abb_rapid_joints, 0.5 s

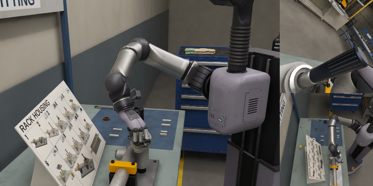R joints 122 32 60 98 -31 -54 -61, 443 26 136, 0 0 -100, -20 98 0, 16, tips 14 20 91, 14 60 92, 5 36 61, -8 34 54. Torso joints 735. Base. Camera 782 759 572, -41 -86 -31, -90 43 -1
MoveAbsJ [122.2,32.1,60.1,97.6,-31.4,-53.6,-60.6], vmax, fine, tool0;
g_MoveTo 15.5;
Set_thumb [14.0,20.3,90.6];
Set_index [13.9,60.4,91.8];
Set_middle [5.4,36.5,61.1];
Set_ring [-8.1,34.0,54.5];
Set_torso [735.1];
Set_base [0.0,0.0,0.0];

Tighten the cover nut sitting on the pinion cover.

MoveAbsJ [111.6,20.0,69.4,76.9,-30.2,-86.1,-97.1], vmax, fine, tool0;
g_MoveTo 14.9;
Set_thumb [14.2,20.3,90.7];
Set_index [14.1,59.5,92.0];
Set_middle [5.4,36.7,61.6];
Set_ring [-8.1,34.3,54.8];
Set_torso [734.3];
Set_base [0.0,0.2,0.0];
